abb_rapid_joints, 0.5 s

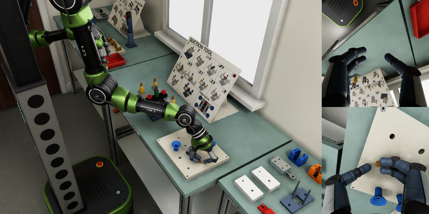R joints 48 2 83 -17 -43 -156, 371 -589 24, 2 -7 -100, -42 90 -7, 16, tips 0 -17 129, 12 16 130, -12 16 131. L joints -36 -34 137 -46 -83 -97, 319 164 188, 26 -6 -96, 68 72 14, 42, tips 0 30 145, 12 -29 146, -12 -29 146. Torso joints 763. Base. Camera -213 -1152 970, 43 64 -63, 83 -56 -1
T_ROB_R: MoveAbsJ [48.5,1.6,83.2,-17.2,-43.3,-155.5], vmax, fine, tool0;
T_ROB_R: g_MoveTo 16.4;
T_ROB_R: Set_thumb [0.0,-17.1,129.4];
T_ROB_R: Set_index [11.5,16.5,130.5];
T_ROB_R: Set_middle [-11.5,16.2,130.8];
T_ROB_L: MoveAbsJ [-35.6,-34.2,137.2,-45.7,-83.0,-96.7], vmax, fine, tool0;
T_ROB_L: g_MoveTo 41.6;
T_ROB_L: Set_thumb [0.0,30.1,145.4];
T_ROB_L: Set_index [11.5,-28.6,146.4];
T_ROB_L: Set_middle [-11.5,-28.6,146.4];
Set_torso [762.7];
Set_base [0.0,0.0,0.0];

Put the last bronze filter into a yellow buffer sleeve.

T_ROB_R: MoveAbsJ [48.4,1.8,81.6,-17.8,-41.9,-154.8], vmax, fine, tool0;
T_ROB_R: g_MoveTo 16.3;
T_ROB_R: Set_thumb [0.0,-17.6,129.4];
T_ROB_R: Set_index [11.5,16.8,130.4];
T_ROB_R: Set_middle [-11.5,16.8,130.9];
T_ROB_L: MoveAbsJ [-35.7,-34.2,137.2,-45.7,-83.0,-96.7], vmax, fine, tool0;
T_ROB_L: g_MoveTo 42.0;
T_ROB_L: Set_thumb [0.0,29.8,145.4];
T_ROB_L: Set_index [11.5,-28.1,146.3];
T_ROB_L: Set_middle [-11.5,-28.0,146.3];
